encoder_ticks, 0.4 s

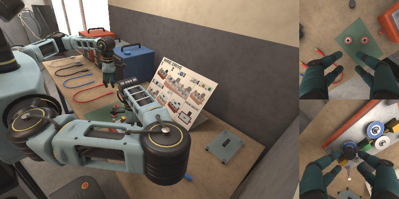R joints 101 57 -103 132 -96 85 -156, 378 -183 946, 12 -6 -99, 62 78 2, 36, tips 19 -26 131, 19 26 131, -19 26 131, -19 -26 131. L joints 91 45 -83 110 -87 97 -65, 438 150 1002, 0 0 -100, -64 -77 0, 28, tips 19 22 131, 19 -22 131, -19 -21 131, -19 22 131. Torso joints 689. Base. Camera 92 -562 1456, 55 60 -58, 76 -65 6
3193,2698,871,3553,951,3010,270,36,19,-26,131,19,26,131,-19,26,131,-19,-26,131,3079,2565,1109,3304,1055,3154,1312,28,19,22,131,19,-22,131,-19,-21,131,-19,22,131,689,0,0,2048

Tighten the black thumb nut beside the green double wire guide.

3192,2696,870,3550,949,3009,269,23,19,-15,131,19,15,131,-19,15,131,-19,-15,131,3079,2565,1109,3304,1055,3154,1312,28,19,22,131,19,-23,131,-19,-21,130,-19,21,131,689,0,0,2048
